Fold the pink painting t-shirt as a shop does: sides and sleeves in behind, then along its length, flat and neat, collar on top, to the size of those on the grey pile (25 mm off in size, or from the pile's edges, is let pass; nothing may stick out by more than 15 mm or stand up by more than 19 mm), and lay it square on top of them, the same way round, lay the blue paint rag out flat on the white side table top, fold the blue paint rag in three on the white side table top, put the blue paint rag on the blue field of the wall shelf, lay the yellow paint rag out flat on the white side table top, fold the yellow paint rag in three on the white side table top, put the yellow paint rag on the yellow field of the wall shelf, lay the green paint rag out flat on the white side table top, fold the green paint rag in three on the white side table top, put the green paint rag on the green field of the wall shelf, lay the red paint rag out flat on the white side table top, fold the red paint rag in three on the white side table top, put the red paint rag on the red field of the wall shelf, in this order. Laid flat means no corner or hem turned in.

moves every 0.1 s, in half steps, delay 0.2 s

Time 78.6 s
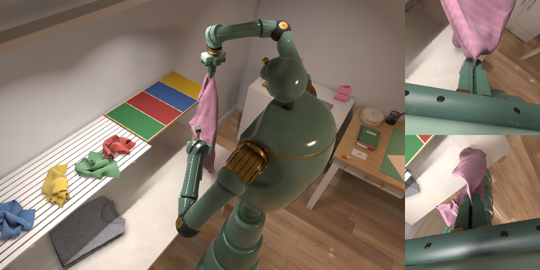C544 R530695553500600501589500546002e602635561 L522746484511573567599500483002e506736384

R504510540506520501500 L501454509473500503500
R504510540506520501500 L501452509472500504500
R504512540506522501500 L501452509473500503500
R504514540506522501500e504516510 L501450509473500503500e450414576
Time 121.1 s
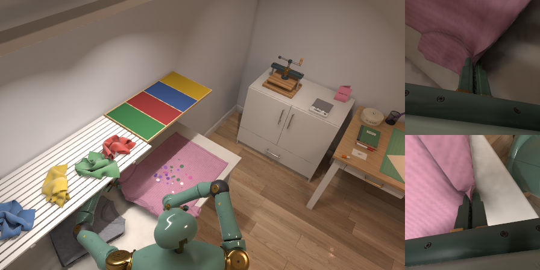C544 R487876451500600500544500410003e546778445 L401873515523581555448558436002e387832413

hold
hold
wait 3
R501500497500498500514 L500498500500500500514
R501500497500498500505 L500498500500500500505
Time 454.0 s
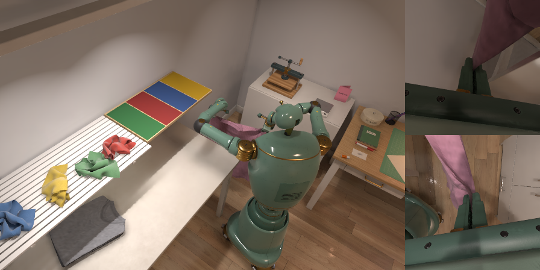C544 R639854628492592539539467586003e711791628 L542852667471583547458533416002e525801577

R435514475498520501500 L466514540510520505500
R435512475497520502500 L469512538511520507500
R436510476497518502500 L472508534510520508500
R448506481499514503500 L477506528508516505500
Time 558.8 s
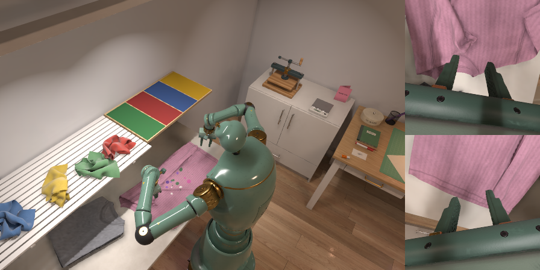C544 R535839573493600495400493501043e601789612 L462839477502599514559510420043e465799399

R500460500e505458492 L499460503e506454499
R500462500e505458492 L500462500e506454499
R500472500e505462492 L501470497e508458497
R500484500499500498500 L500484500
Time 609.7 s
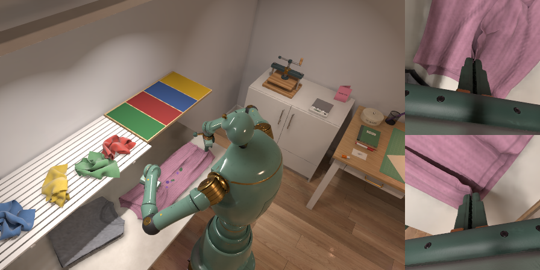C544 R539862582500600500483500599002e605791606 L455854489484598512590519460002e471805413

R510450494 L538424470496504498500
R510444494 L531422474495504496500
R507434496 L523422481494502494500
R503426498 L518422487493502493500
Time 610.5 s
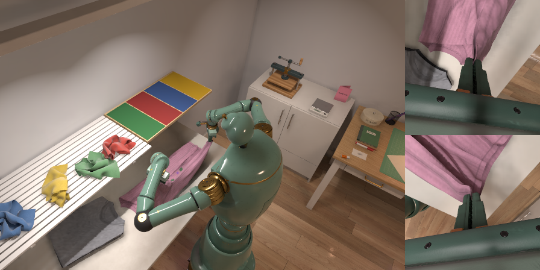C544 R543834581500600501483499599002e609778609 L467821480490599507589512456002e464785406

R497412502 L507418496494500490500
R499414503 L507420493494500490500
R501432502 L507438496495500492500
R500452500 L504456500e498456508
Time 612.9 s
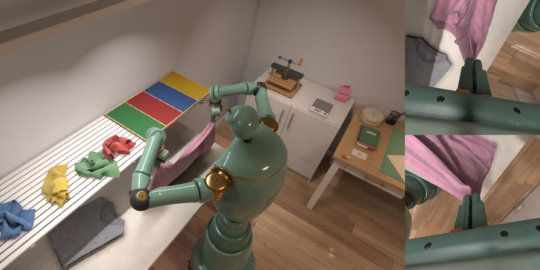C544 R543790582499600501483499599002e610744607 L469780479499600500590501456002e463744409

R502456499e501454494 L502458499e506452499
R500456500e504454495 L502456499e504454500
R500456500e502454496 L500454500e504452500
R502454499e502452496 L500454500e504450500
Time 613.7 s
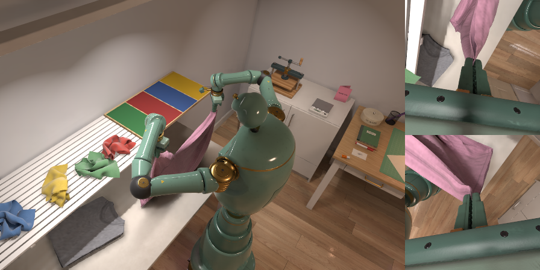C544 R543771582499600501483499599002e610723605 L469760479499600500590501456002e466723409

R500464500e501462497 L502464499e503462501
R502460499e501460497 L502460499e503460501
R500454500e502454496 L500454500e503452501
R502460499e501458497 L500460500e503456501
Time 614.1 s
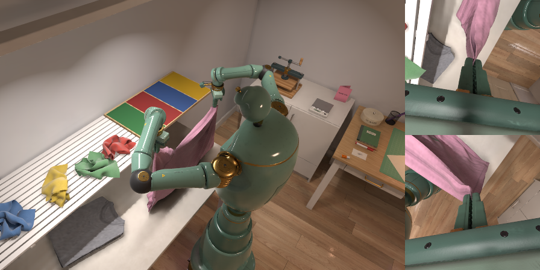C544 R543763582499600501483499599002e611716605 L469753479499600500590501456002e466716408

R502458499e501458497 L502458499e503458501
R500462500e501462497 L502462499e503460501
R500470500e502468499 L500470500e501466502
R500464500e502464499 L500464500e501462502
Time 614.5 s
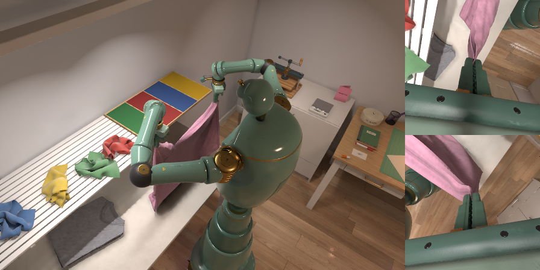C544 R543754582499600501483499599002e611707604 L469743479499600501590501456002e467706408

R500458500e502458499 L502458499e501458502
R502456499e502456499 L502456499e503456501
R502458499e502458499 L502460499e501456502
R502458499e502458499 L500458500e501456502
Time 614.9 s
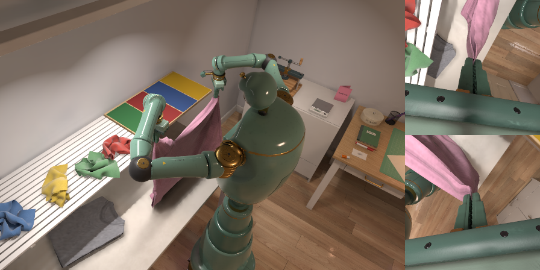C544 R543745582499600501483499599002e611696603 L469734479499600500590501456002e467695408

R500458500e500456500 L500456500e501454502
R500458500e500456500 L499458498e500454500
R502454499e502452499 L501454497e502452499
R502452499e502452499 L502452499e501452502
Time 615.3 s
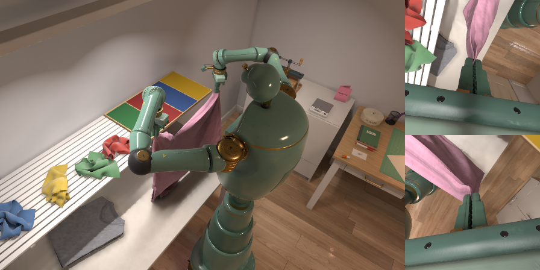C544 R542736582499600501483499599002e611686603 L469725479499600500590501456002e468685408

R502452499e500454500 L502454499499500498500e501452502
R500456500499500498500e500454500 L500456500e501452502
R500460500e500456500 L500458500e500456500
R500456500e502456499 L500456500e502454499
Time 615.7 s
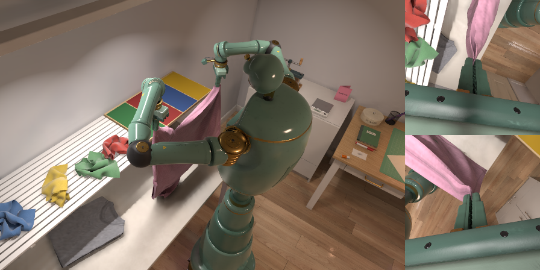C544 R543726582500600501483499599002e611676603 L469715479500600500590500456002e468675408

R502460499e502460499 L502460499e502458499
R502466499e502466499 L503466498e500466500
R502466499e502466499 L502466499e500466500
R500468500e502468499 L500468500e500466500
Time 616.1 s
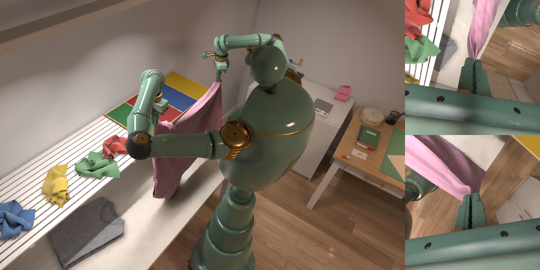C544 R543718582500600501483499599002e611667603 L469707479500600500590500456002e468666408

R500468500e502468499 L500468500e500466500
R500472500e501470502 L500472500e500470500
R502478499e501472502 L502478499e499470498
R502484499 L501484497
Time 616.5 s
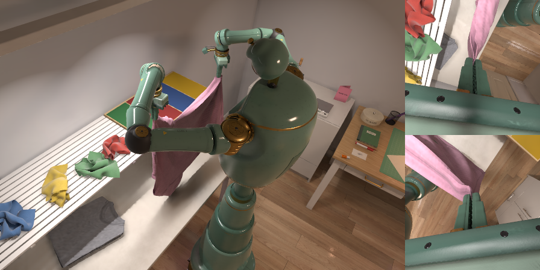C544 R542711582500600501483499599002e611661603 L469700479500600500590500456002e468659408

hold
L502496499
R500496500
hold
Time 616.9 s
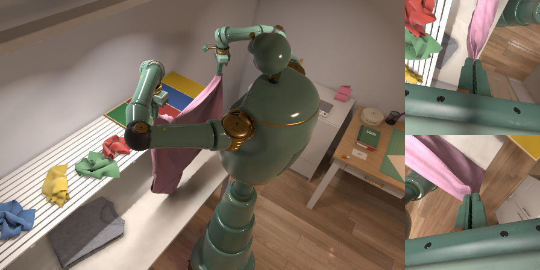C544 R543709582500600501483499599002e611658603 L469699479500600500590500456002e468657408

hold
hold
hold
hold
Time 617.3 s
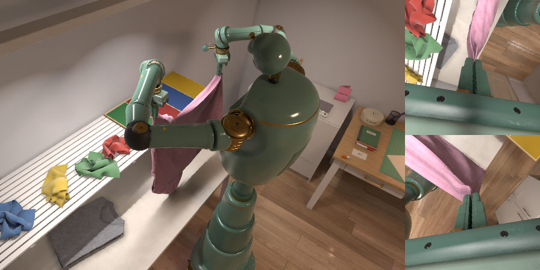C544 R543709582500600501483499599002e611658603 L469698479500600500590500456002e468657408

hold
hold
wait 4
B495500500
B485499500
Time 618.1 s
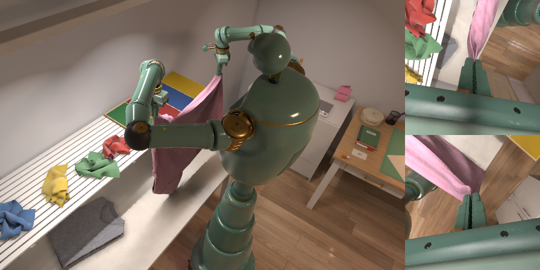C544 R543709582500600501483499599002e611658603 L469698479500600500590500456002e468656408

B473499500
B462499500
B452499499
B444499499
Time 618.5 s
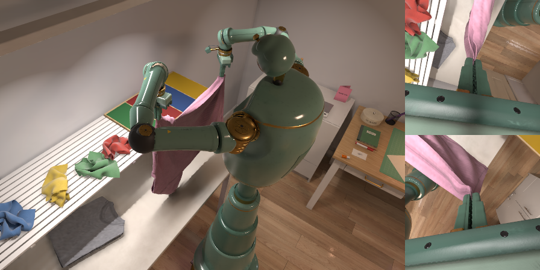C544 R551710576501600500483500599002e620658597 L477699473500600500590499456002e477656401

B440498500
R502498499 B438498500
B436498499
B439498499
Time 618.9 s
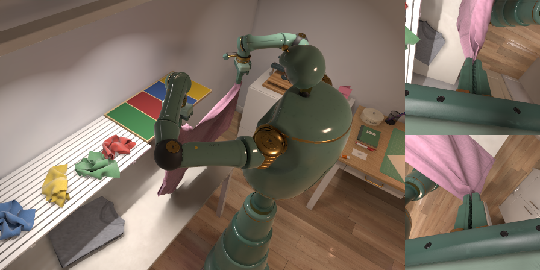C544 R570709562500600501483499599002e635658586 L496698459500600500590500456002e492656391

B444498500
B452499500
B460499500
B472499500
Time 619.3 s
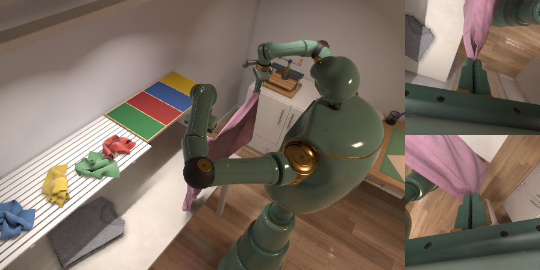C544 R592709547500600501484499599002e657658570 L518698444500600500590500456002e514656376

B486500500
hold
hold
hold
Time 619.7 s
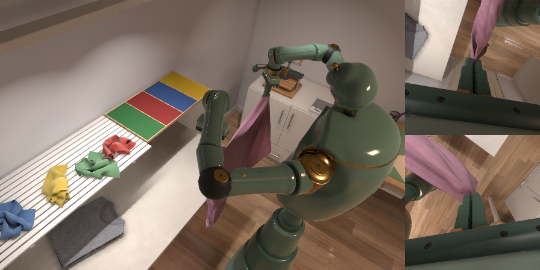C544 R600709541500600501484499599002e668658563 L526698439500600500590500456002e524656368

hold
hold
hold
hold
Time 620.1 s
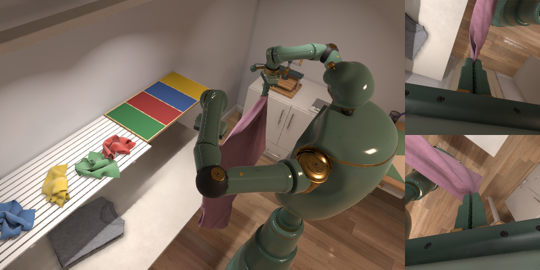C544 R599709542500600500484500599002e667658563 L525699439500600500590500456002e524656368

L497500502
hold
hold
hold
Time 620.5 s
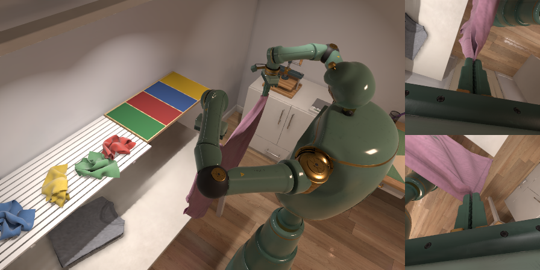C544 R599709542500600501484499599002e667658563 L525698439500600500590500456002e524656368

hold
hold
hold
hold
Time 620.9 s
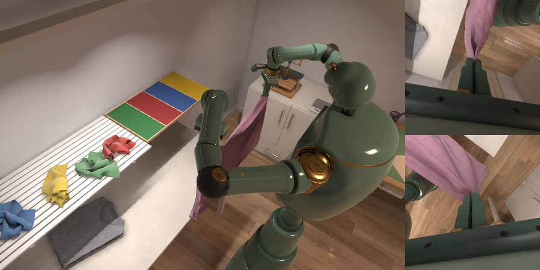C544 R599709542500600501484499599002e667658563 L525698439500600500590500456002e524656368

hold
hold
hold
hold
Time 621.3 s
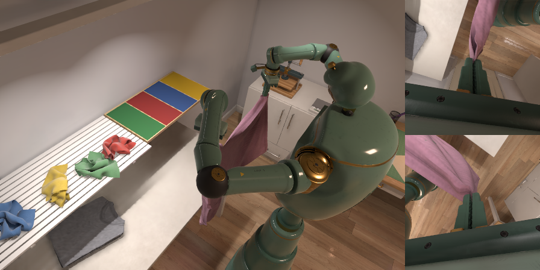C544 R599709542500600501484499599002e667658563 L525698439500600500590500456002e524656368

hold
hold
hold
hold
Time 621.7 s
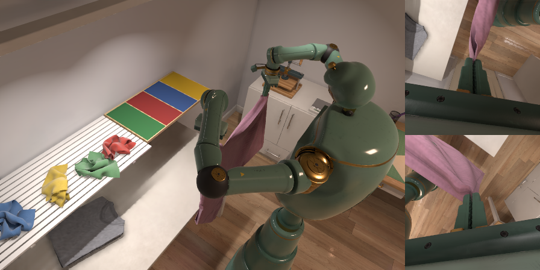C544 R599709542500600501484499599002e667658563 L525698439500600500590500456002e524656368

hold
hold
hold
hold
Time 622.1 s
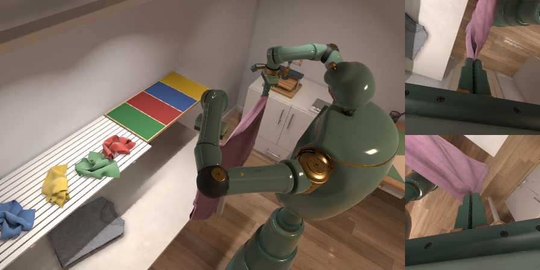C544 R599709542500600501484499599002e667658563 L525698439500600500590500456002e524656368

hold
hold
hold
hold
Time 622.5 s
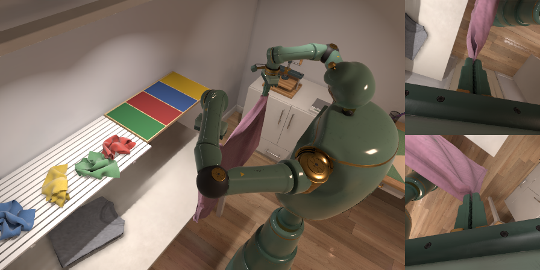C544 R599709542500600501484499599002e667658563 L525698439500600500590500456002e524656368

hold
hold
hold
hold
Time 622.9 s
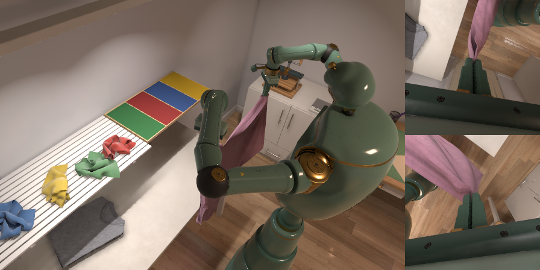C544 R599709542500600501484499599002e667658563 L525698439500600500590500456002e524656368

hold
hold
hold
hold
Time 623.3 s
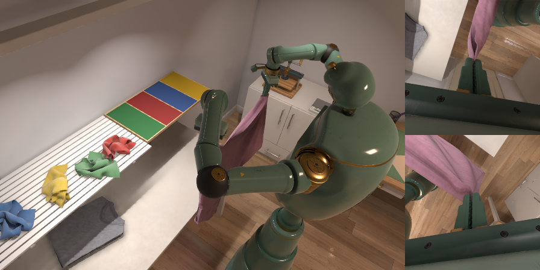C544 R599709542500600501484499599002e667658563 L525698439500600500590500456002e524656368

hold
hold
hold
hold
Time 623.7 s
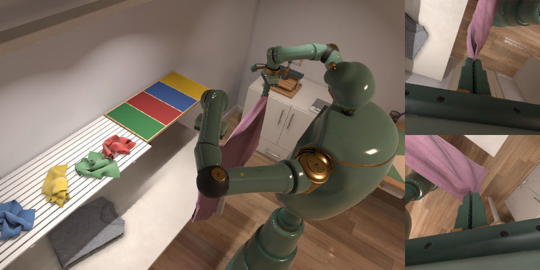C544 R599709542500600501484499599002e667658563 L525698439500600500590500456002e524656368

hold
hold
hold
hold
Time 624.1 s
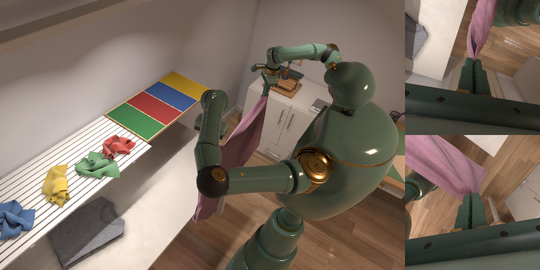C544 R599709542500600501484499599002e667658563 L525698439500600500590500456002e524656368

hold
hold
hold
hold
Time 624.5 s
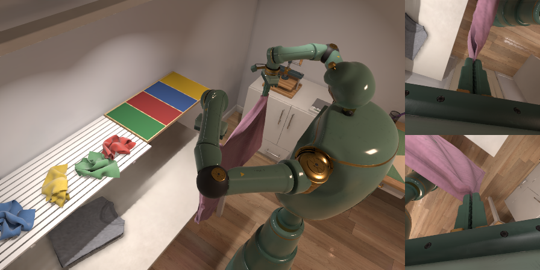C544 R599709542500600501484499599002e667658563 L525698439500600500590500456002e524656368

hold
hold
hold
hold
hold
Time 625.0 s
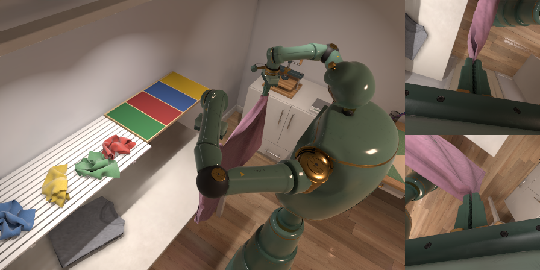C544 R599709542500600501484499599002e667658563 L525698439500600500590500456002e524656368

hold
hold
hold
hold
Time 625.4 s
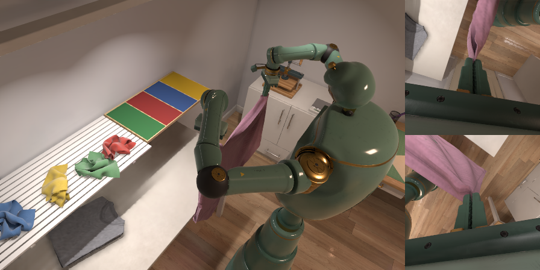C544 R599709542500600501484499599002e667658563 L525698439500600500590500456002e524656368

hold
R502502499 L502502499
R502510499e500508500 L502510499e500508500
R500516500e500516500 L500516500e500516500
R500522500e500522500 L500522500e502522499
R500526500e500528500 L500526500e502526499
R502532499e500534500 L502532499e500532500
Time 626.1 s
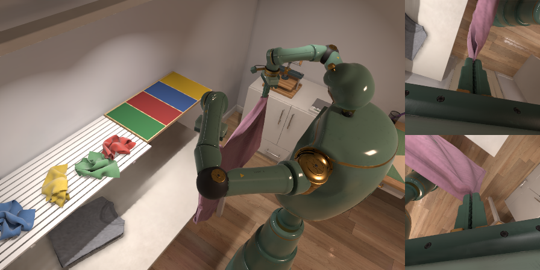C544 R599711542500600501484500599002e667660563 L525701439500600500590500456002e524658368

R502538499e500538500 L502540499e500538500
R502546499e500542500 L502544499e499542498
R500552500e500546500 L499550498e499546498
R500546500e500542500 L500546500e499544498
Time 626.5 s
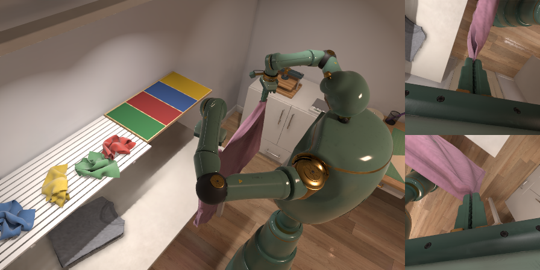C544 R599719542500600501484499599002e667667563 L525708439500600500590500456002e524665368

R502544499e500542500 L502544499e500542500
R502542499e500542500 L502542499e500540500
R502542499e500542500 L502542499e500542500
R502542499e500544500 L500542500e500544500
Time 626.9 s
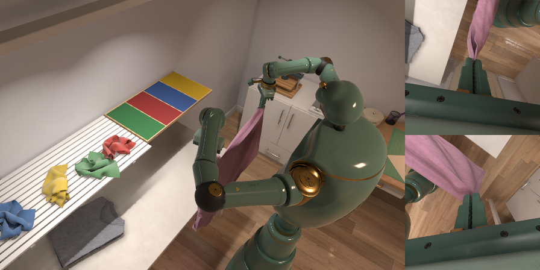C544 R599731542500600501484499599002e667679563 L525720439500600500590500456002e524678368

R500542500e500544500 L500542500e500544500
R500544500e500544500 L500542500e500542500
R502544499e500544500 L502542499e500542500
R502542499e501544502 L502544499e499544498
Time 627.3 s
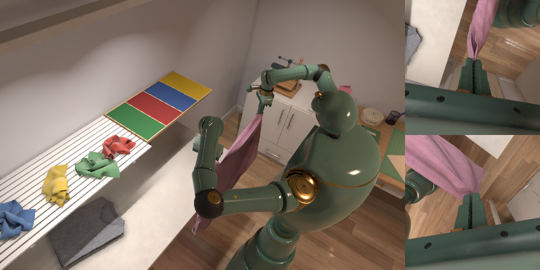C544 R599739542500600501484499599002e667687563 L525729439500600500590500456002e524685368

R500542500e498542501 L502544499e497544499
R500538500e498538501 L502540499e498540501
R500536500e500538500 L500536500e500538500
R502540499e501542502 L500540500e498540501
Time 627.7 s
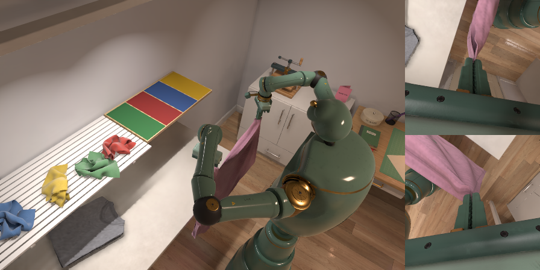C544 R599749542500600501484499599002e667696563 L525739439500600500590500456002e524694368

R502542499e499542503 L500542500e497542499
R500536500e499536503 L502536499e498538501
R500534500e498534501 L501534497e499534498
R502538499e499538503 L501538497e499536498
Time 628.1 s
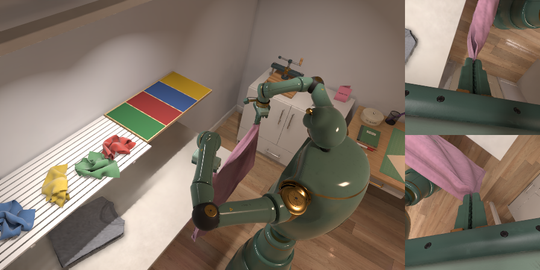C544 R599759542500600501484499599002e667707564 L525748439500600500590500456002e523705368

R502534499e499536503 L500534500e498534501
R500534500e499536503 L500534500e498536501
R500540500e499540503 L500538500e498540501
R502542499e499542503 L500540500e497542502
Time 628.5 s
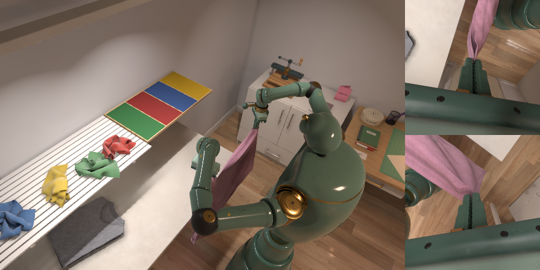C544 R599767542500600501484499599002e667715564 L525756439500600500590500456002e523713368

R502542499e499542503 L502542499e496544500
R500538500e498538504 L502540499e497538499
R500536500e498538504 L502536499e497536499
R500534500e498538504 L500534500e497538502
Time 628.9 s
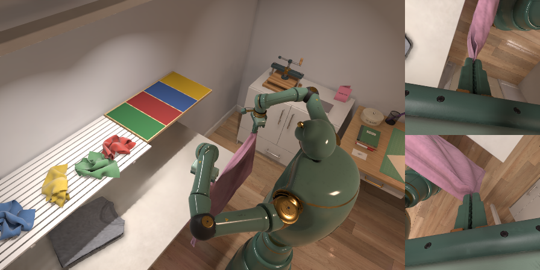C544 R599775542500600501484499599002e667722565 L525764439500600500590500456002e522720368

R502540499e498542504 L500540500e496542500
R502540499e498542504 L500540500e496542500
R500540500e498542504 L500538500e496542500
R502544499e499544506 L502544499e495544503
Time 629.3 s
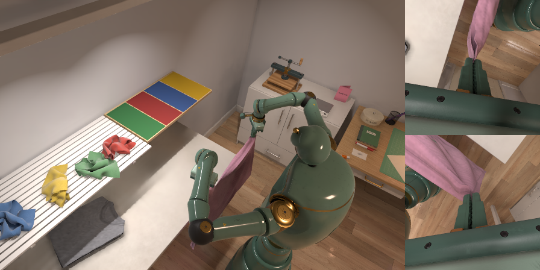C544 R599784542500600501484499599002e666731566 L525773439500600500590500456002e521729368

R502544499e499544506 L502544499e496544500
R501544502e497544507 L502544499e494546501
R500536500e496538505 L500536500e495538503
R502536499e496538505 L500536500e496538500
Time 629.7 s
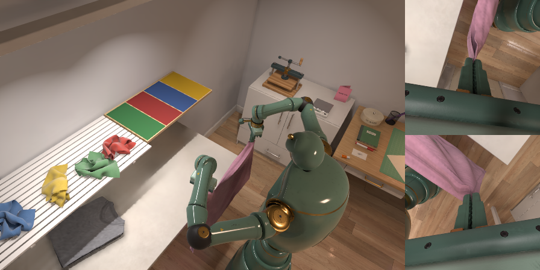C544 R599795542500600501484499599002e666743567 L525784439500600500590500456002e520741368

R502540499e497544507 L501540497e494544501
R500538500e497540507 L502538499e494542501
R502532499e497538507 L502532499e494536501
R502526499e497534507 L502526499e494532501
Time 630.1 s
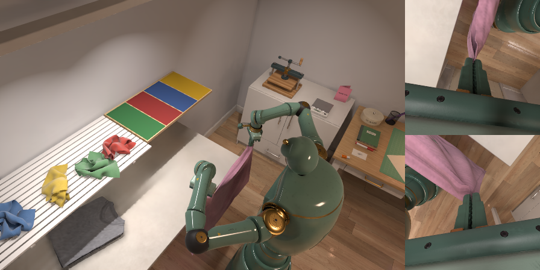C544 R599802542500600501484499599002e666750568 L525791439500600500590500456002e519748368

R502520499e498524504 L502520499e496526500
R502514499e499514503 L502514499e497516499
hold
hold
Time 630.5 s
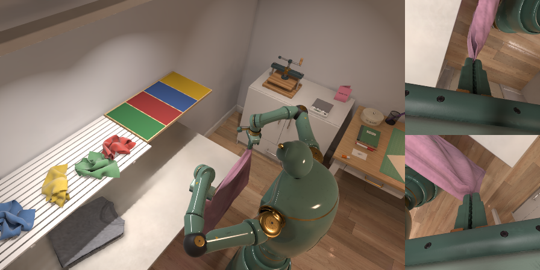C544 R599809542500600501484499599002e665757569 L525798439500600500590500456002e518755368

hold
L502502499
hold
hold
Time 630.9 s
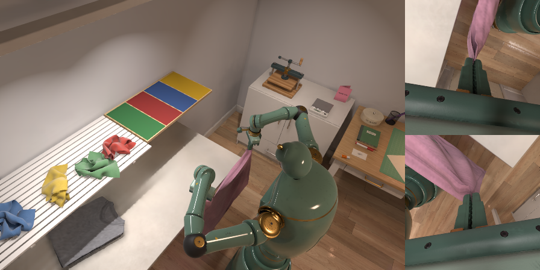C544 R599809542500600501484499599002e665757569 L525798439500600500590500456002e518755368

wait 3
R500504500 L500502500
R500514500e499514503 L500512500e498514501
R500528500e496530505 L500528500e494530501
R500540500e495542508 L498542501e492542503
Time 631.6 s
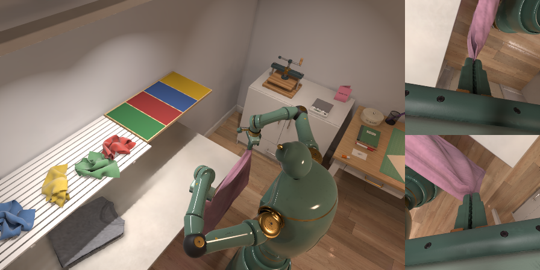C544 R599810542500600501484499599002e665758569 L525799439500600500590500456002e518757368

R498548501499500498500e496546509 L498548501499500498500e489546502
R500554500e495550510 L502554499e489550502
R500548500e496548509 L500548500e491548501
R502542499e498544508 L500542500e489544502
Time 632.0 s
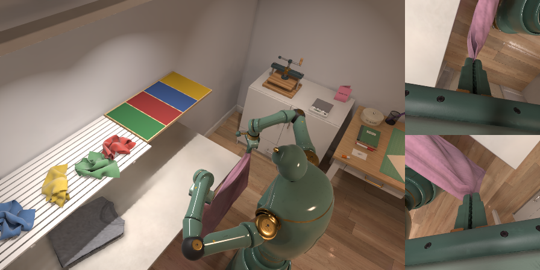C544 R599820542501600500484500599002e664769571 L525809439501600500590499456002e516767369

R502536499e498540508 L502536499e491538501
R502534499e495538508 L502534499e492538503
R500536500e495540508 L500536500e489540502
R500538500e496540509 L500538500e491542501
